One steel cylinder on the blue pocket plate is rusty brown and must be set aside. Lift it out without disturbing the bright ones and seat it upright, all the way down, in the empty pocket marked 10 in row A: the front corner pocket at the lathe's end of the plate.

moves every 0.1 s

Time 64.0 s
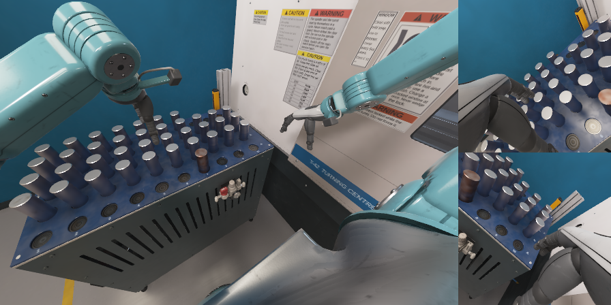C545 R561585353500600500448500585096t515488623i524605624m506606625e588482289 L449559330500600500552500415096t515512623i521394624m504394625e414538261

hold
hold
Ri501500500
Ri502500500m501500500
Rm502500500
hold
hold
Ri501500500
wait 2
R495500500500498500500
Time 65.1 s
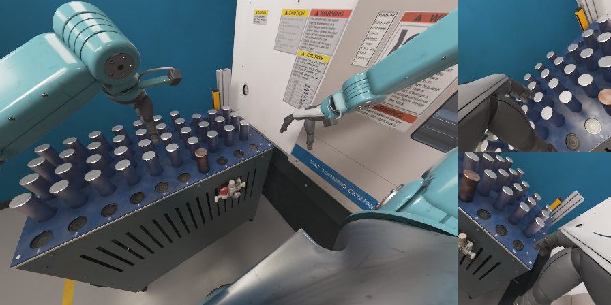C545 R561585353500600500448500585096t515488623i524605624m506606625e588482289 L449559330500600500552500415096t515512623i521394624m504394625e414538261

R488499501500496500500
R474498502500492500500
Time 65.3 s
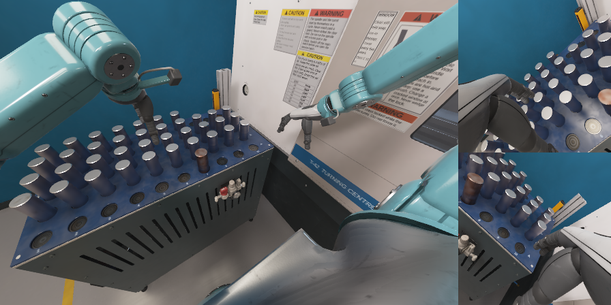C545 R557584353500600500445500583096t515488623i524605624m506606625e587482290 L449559330500600500552500415096t515512623i521394624m504394625e414538261

R459497504500487500500
R449497504500483500500e482501517
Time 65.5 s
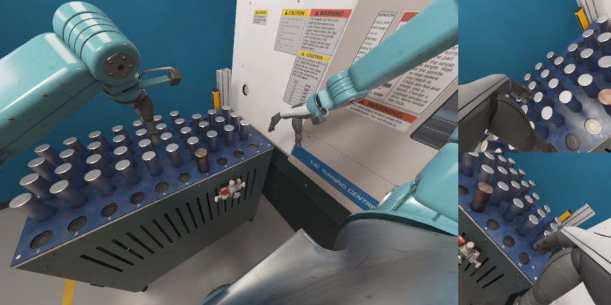C545 R548584354500600500436500577096t515488623i524605624m506606625e583482293 L449559330500600500552500415096t515512623i521394624m504394625e414538261

R445496504500482500500e486505518
R445496504500482501500e487507519
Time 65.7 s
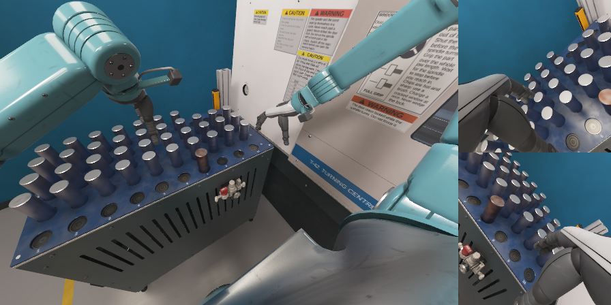C545 R536583355501600500426501568096t515488623i524605624m506606625e580482297 L449559330500600500552500415096t515512623i521394624m504394625e414538261

R446496504500482501500e485508520
R445496504500482501500e485510521
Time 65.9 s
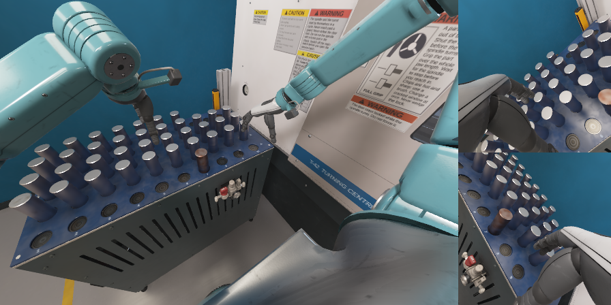C545 R525582356501600499418501557096t515488623i524605624m506606625e576484301 L449559330500600500552500415096t515512623i521394624m504394625e414538261

R444496504500482501500e484513522
R444497503500482501500e484515523
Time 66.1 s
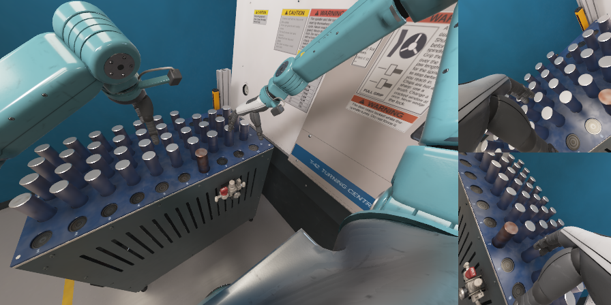C545 R513581356501600499411501546096t515488623i524605624m506606625e572486306 L449559330500600500552500415096t515512623i521394624m504394625e414538261

R445497503501482501500e483518524
R446497503501482501500e483520525
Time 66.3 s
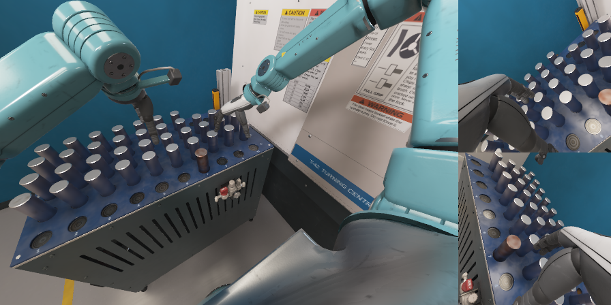C545 R501581357501600500406501534096t515488623i524605624m506606625e567489311 L449559330500600500552500415096t515512623i521394624m504394625e414538261

R446496502500482501500e482524525
R447496502500483501500e482528525
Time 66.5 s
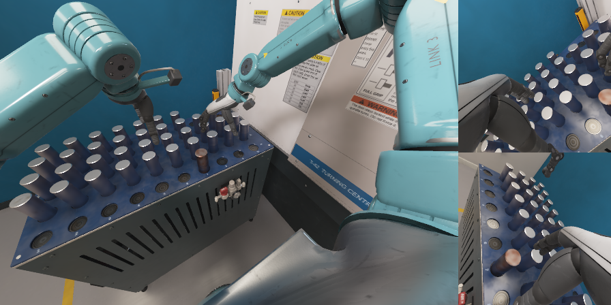C545 R490580357501600500402501521096t515488623i524605624m506606625e563494316 L449559330500600500552500415096t515512623i521394624m504394625e414538261

R448496502500483501500e481534526
R457496502500486501500e484532522
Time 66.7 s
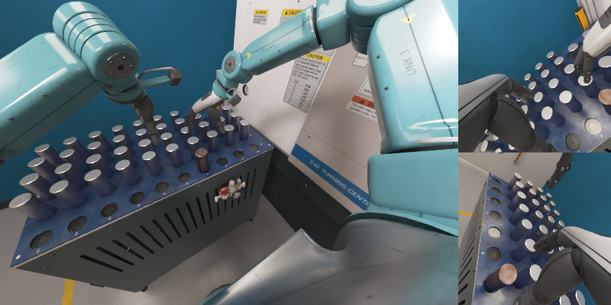C545 R479579357501600499400501509096t515488623i524605624m506606625e559501321 L449559330500600500552500415096t515512623i521394624m504394625e414538261

R470497502500490501500e488525515
R484497501501494501500e494515508
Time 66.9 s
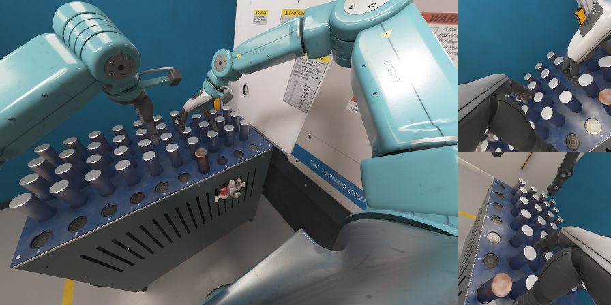C545 R474579358501600499400501503096t515488623i524605624m506606625e556506324 L449559330500600500552500415096t515512623i521394624m504394625e414538261

R494498500e499507503
hold
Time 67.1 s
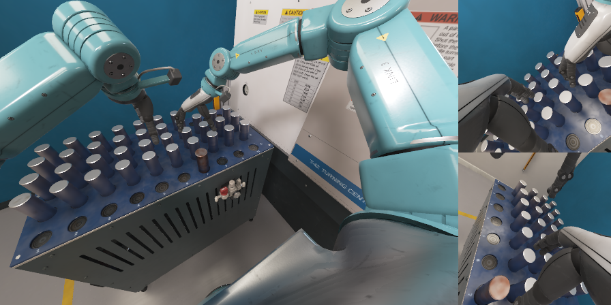C545 R474578358500600500400500502096t515488623i524605624m506606625e555508325 L449559330500600500552500415096t515512623i521394624m504394625e414538261

R500500500
hold
R500502499 L500501500
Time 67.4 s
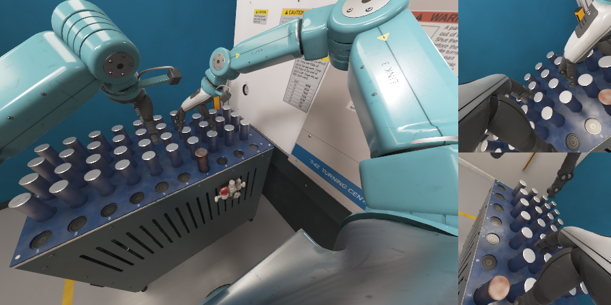C545 R473578358500600500400500502096t515488623i524605624m506606625e555508325 L449559330500600500552500415096t515512623i521394624m504394625e414538261

R500507499e500505501 L500506500e503515503
R500515500e499513502 L500515501e506532506
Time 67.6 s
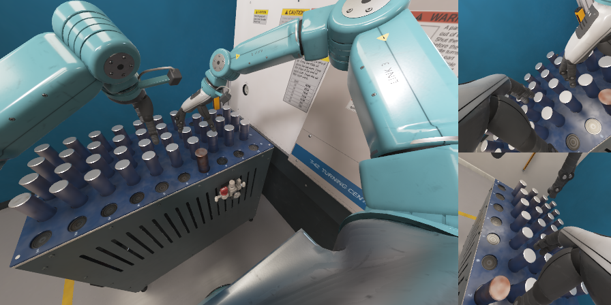C545 R473579358500600500400500502096t515488623i524605624m506606625e556508325 L449559330500600500552500415096t515512623i521394624m504394625e414540262

R500524501e498519503 L500524501e507543508
R499528501499500500500e498521503 L499528501e507545507
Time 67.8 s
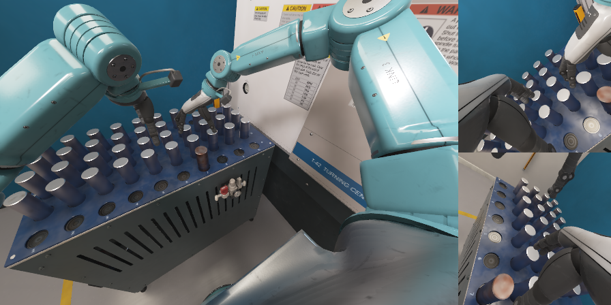C545 R474580357500600500400500502096t515488623i524605624m506606625e556507325 L450560330500600500552500415096t515512623i521394624m504394625e416545262

R499527500e498520503 L500527500e507542506
R500521500e499517502 L500522500e507536506
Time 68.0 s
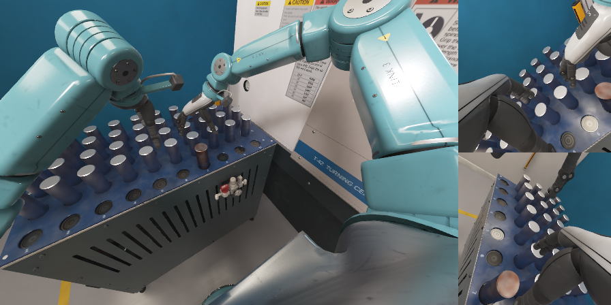C545 R474581356500600499400500502096t515488623i524605624m506606625e556507325 L450561329500600500552500415096t515512623i521394624m504394625e418549262

R501518500e500515501 L500519500e504529506
R500514500e501514500 L501515499e500520506
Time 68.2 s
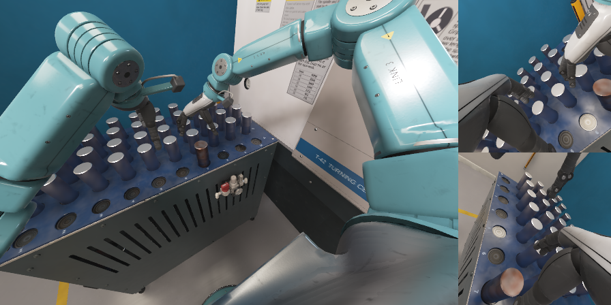C545 R475581355500600499400500502096t515488623i524605624m506606625e556506324 L451561328500600500552500415096t515512623i521394624m504394625e420552263

R500507499e501508499 Le498509504
R500501499501500500500e501502499
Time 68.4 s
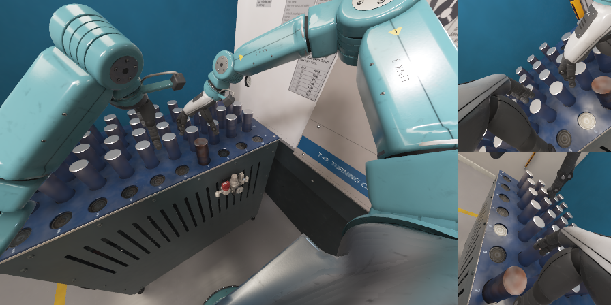C545 R476579354500600499400500502096t515488623i524605624m506606625e557505323 L452559326500600500552500415096t515512623i521394624m504394625e420550262

hold
hold
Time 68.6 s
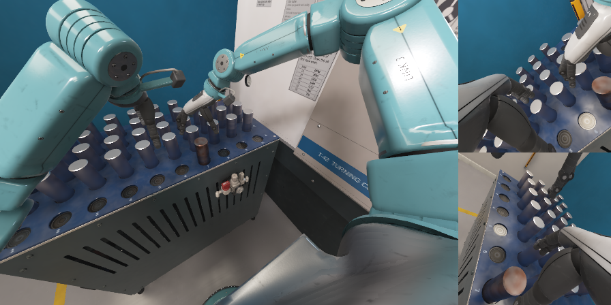C545 R476578354500600500400500502096t515488623i524605624m506606625e558504323 L452559326500600500552500415096t515512623i521394624m504394625e420550263

hold
hold
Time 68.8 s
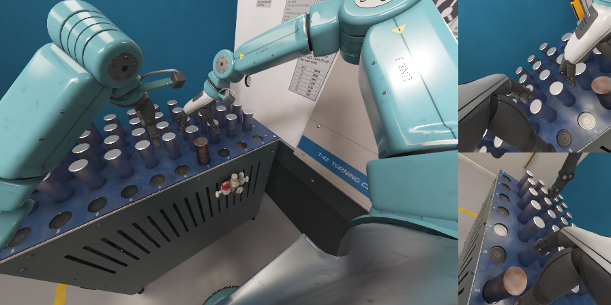C545 R476579354500600500400500502096t515488623i524605624m506606625e558505323 L452559326500600500552500415096t515512623i521394624m504394625e420550263

R500503500t500504501i500492501m500495500
R501507500t500510501m500492500
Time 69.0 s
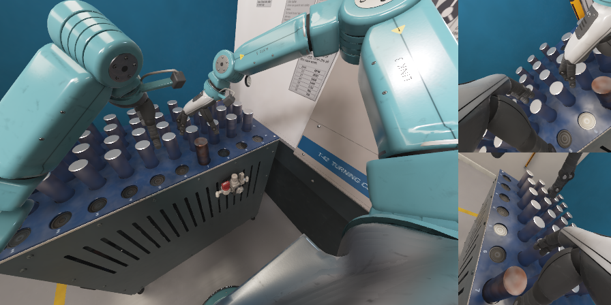C545 R476579354500600500400500502096t515489623i524604625m506605625e557505323 L452559326500600500552500415096t515512623i521394624m504394625e420550263

R500515500t500508501i500493501m500488500e500510505
R500521501499500500500t500508500i500494500m500488500
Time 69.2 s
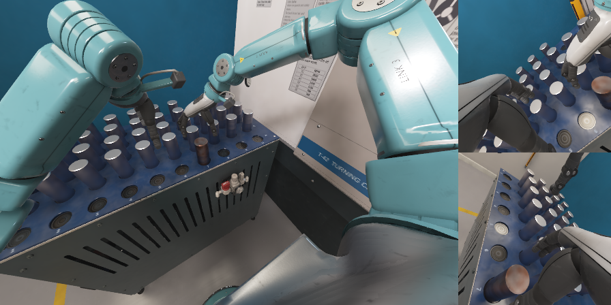C545 R476581354500600500400500502087t515496624i524598625m506598625e557506324 L452559326500600500552500415096t515512623i521394624m504394625e420550263

R500526500t500505500m500495500
R500526500t500505500i500496500m500495500
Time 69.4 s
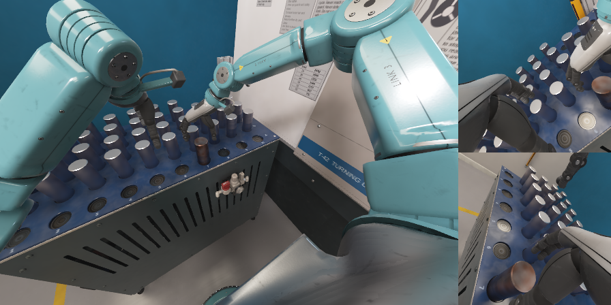C545 R476585354500600499400500502080t515498624i524595626m506593625e557509325 L452559326500600500552500415096t515512623i521394624m504394625e420550263

R499527499t500506500i500496500m501495500
R499525500i500495500
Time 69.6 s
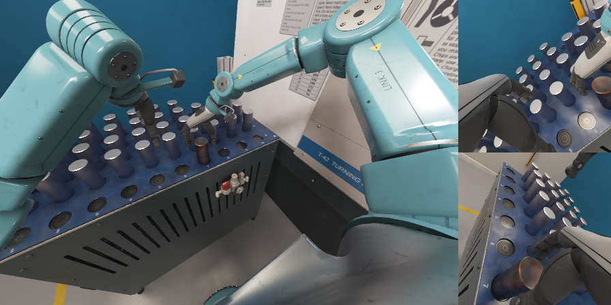C545 R476592354500600499400500502074t515502624i524592626m506590625e556512326 L452559326500600500552500415096t515512623i521394624m504394625e420550263

R500519500t500504500
R500511500t500503500i500499500
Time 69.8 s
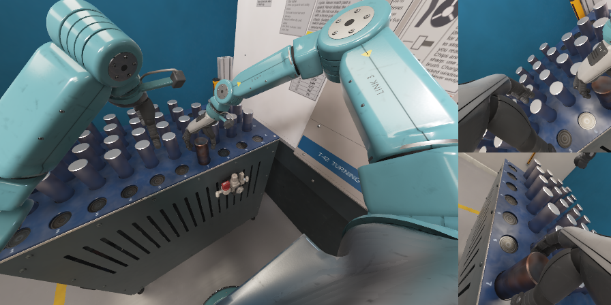C545 R476596354500600499400500502068t515505624i524589625m507587625e555514327 L452559326500600500552500415096t515512623i521394624m504394625e420550263

Rt500509500i500497500m500496499
R500501500t500501500i500499500m499500500
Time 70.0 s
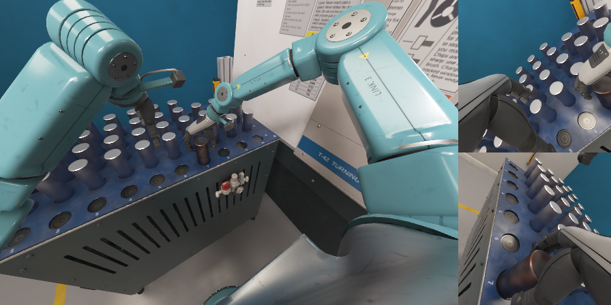C545 R476598353500600499400500502065t515507624i524588626m507586625e555515327 L452559326500600500552500415096t515512623i521394624m504394625e420550263

Rm500501500
hold
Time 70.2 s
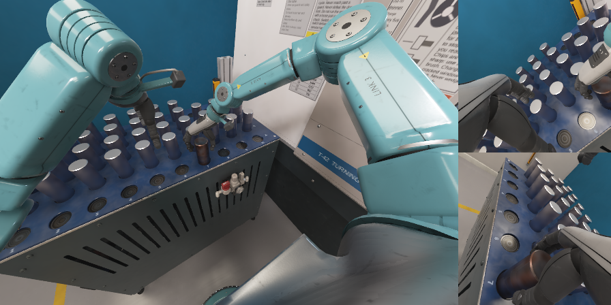C545 R476598354500600499400500502063t515508624i524587625m506586625e555515327 L452559326500600500552500415096t515512623i521394624m504394625e420550263

Rm500501500
Rt500505500i500495500m500495500
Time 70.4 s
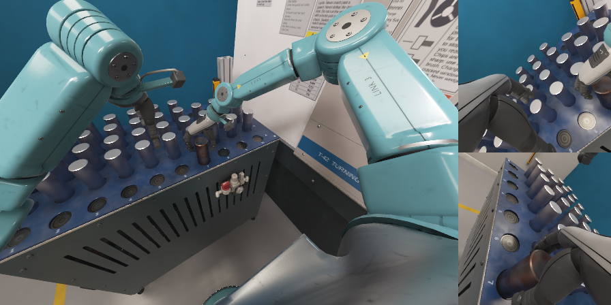C545 R476598354500600499400500502065t515507624i524587625m507587625e555515327 L452559326500600500552500415096t515512623i521394624m504394625e420550263

hold
Rm500495500
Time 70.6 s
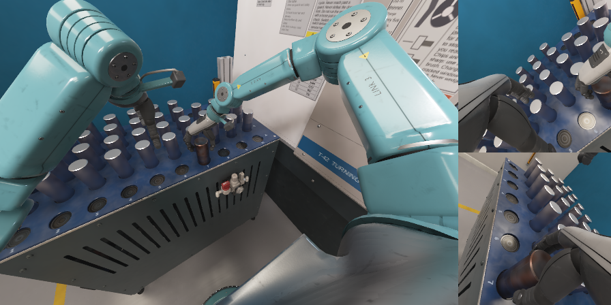C545 R476598354500600499400500502057t515511624i524583626m507583625e555515327 L452559326500600500552500415096t515512623i521394624m504394625e420550263

Rt500504500i500495500m500495500
Rt500504500i500495500m500495500
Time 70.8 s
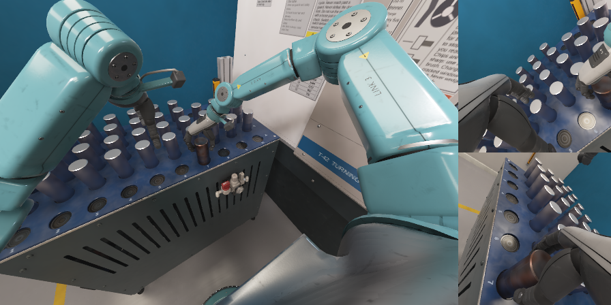C545 R476598354500600499400500502053t515513624i524581626m506580625e555515327 L452559326500600500552500415096t515512623i521394624m504394625e420550263

Rt500504500i500495500m500495500
Rt500504500i500495500m500495500
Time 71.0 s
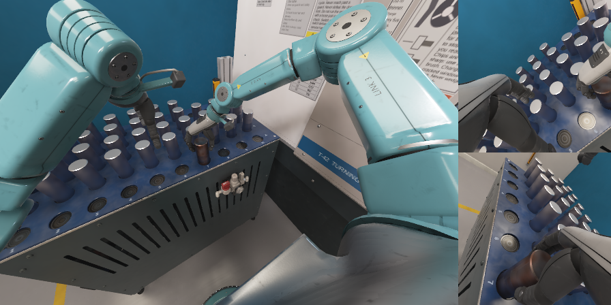C545 R476598354500600499400500502047t515515624i524577626m506577625e555515327 L452559326500600500552500415096t515512623i521394624m504394625e420550263

Rt500504500i500495500m500495500
Rt500499500i500498500m499500500
Rt500512498i499494499m500495498
Rt502526494i499488497m500489496
Rt503536490i498483496m500483495
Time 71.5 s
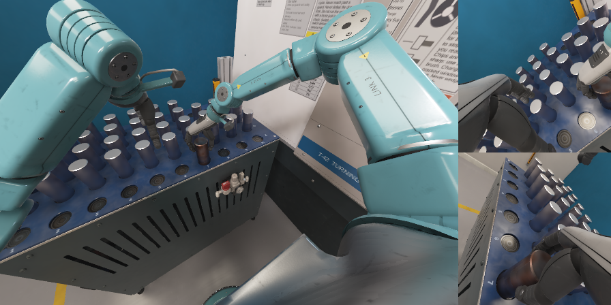C545 R476598354500600499400500502043t515517624i524575625m506576625e555515327 L452559326500600500552500415096t515512623i521394624m504394625e420550263

Rt503534490
Rt503535490i498482496m499482495
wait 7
R500498500
R500497500
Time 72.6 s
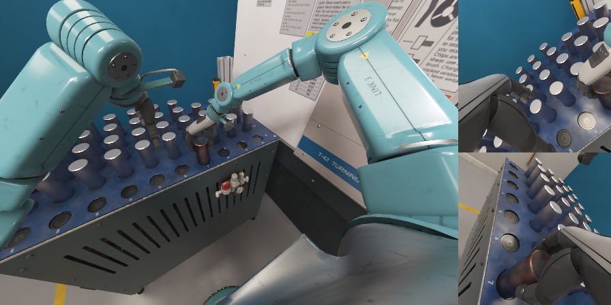C545 R476598353500600499400500502042t515518624i524575625m506575625e555514327 L452559326500600500552500415096t515512623i521394624m504394625e420550263

R500495500
R500494500
R499493500
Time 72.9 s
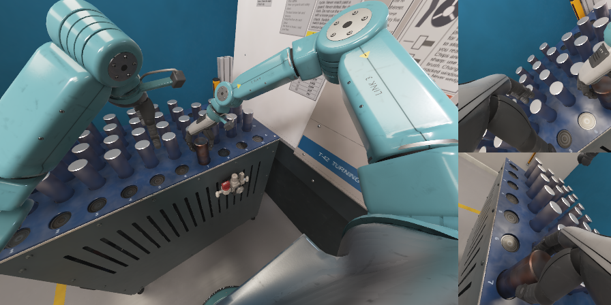C545 R476597353500600499400500502042t515518624i524575625m506575625e555514327 L452559326500600500552500415096t515512623i521394624m504394625e420550262

R499491500
R499490501
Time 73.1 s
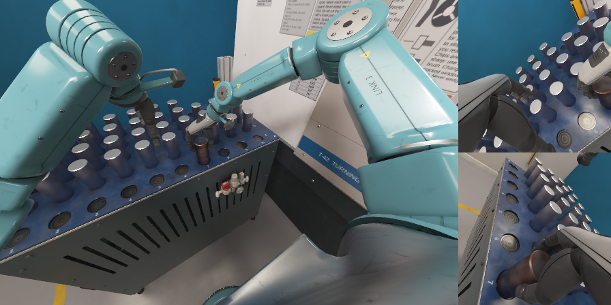C545 R476597353500600499400500502042t515518624i524575625m506575625e555514327 L452559326500600500552500415096t515512623i521394624m504394625e420550262

R499490500
R500490500
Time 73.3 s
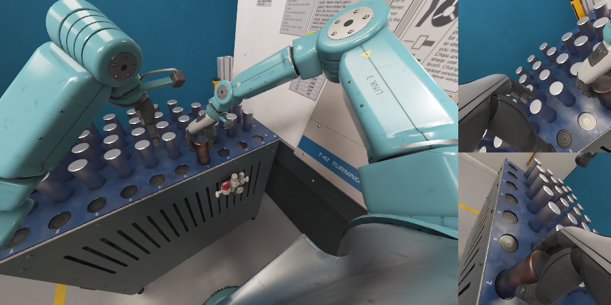C545 R476596353500600499400500502042t515518624i524575625m506575626e555514327 L452559326500600500552500415096t515512623i521394624m504394625e420550262

hold
R500492500
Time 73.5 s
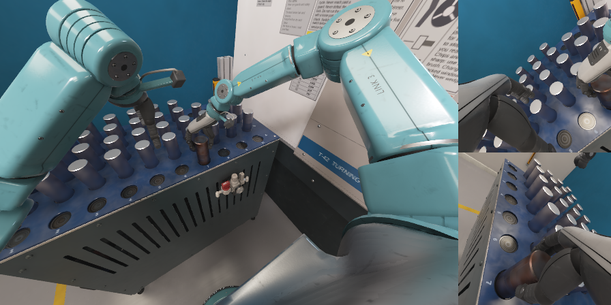C545 R476596354500600499400500502042t515518624i524575625m506575626e555513327 L452559326500600500552500415096t515512623i521394624m504394625e420550262

R499488499
hold
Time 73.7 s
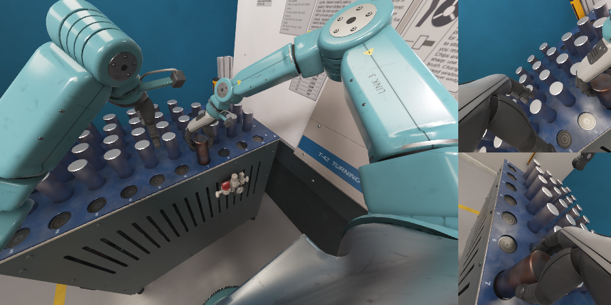C545 R476594354500600499400500502042t515518624i524575625m506575626e555513326 L452559326500600500552500415096t515512623i521394624m504394625e420550262

hold
hold
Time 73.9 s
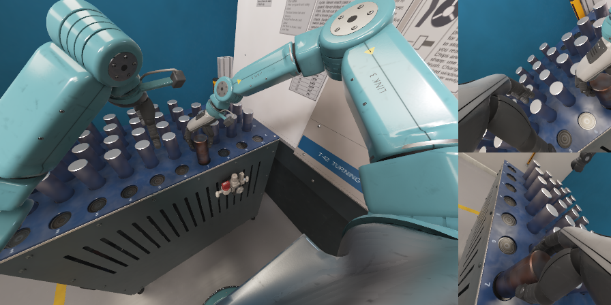C545 R476594353500600499400500502042t515518624i524575625m506575626e555512326 L452559326500600500552500415096t515512623i521394624m504394625e420550262

hold
R502493500
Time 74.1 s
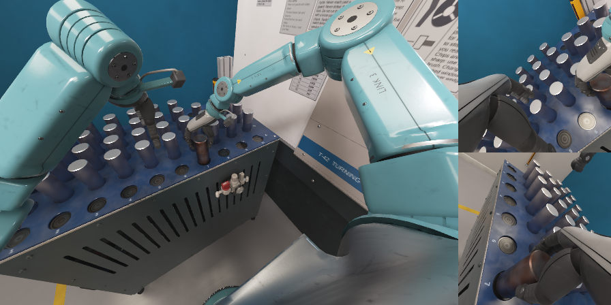C545 R476594353500600499400500502042t515518624i524575625m506575626e555512326 L452559326500600500552500415096t515512623i521394624m504394625e420550262

R504492501
R509490504500500499500
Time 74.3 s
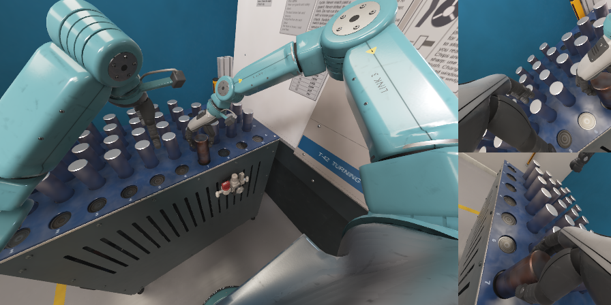C545 R477594354500600499400500502042t515518624i524575625m506575626e556512326 L452559326500600500552500415096t515512623i521394624m504394625e420550262

R514490508
R520490512501500499500
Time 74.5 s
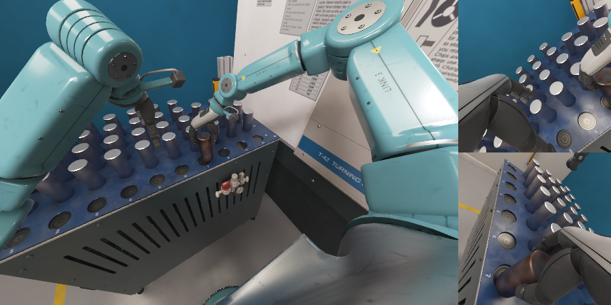C545 R480593356501600499400501502042t516518625i524575625m506575626e558512326 L452559326500600500552500415096t515512623i521394624m504394625e420550262

R524491515501500498500
R528493517e519507501
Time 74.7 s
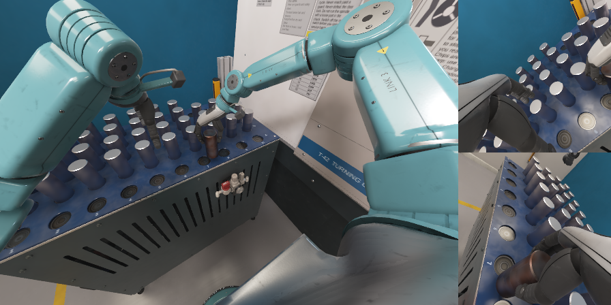C545 R486592360503600500400503502042t516518625i524575625m505575626e561512326 L452559326500600500552500415096t515512623i521394624m504394625e420550262

R530495518500500498500e520509501
R532496519e517508501
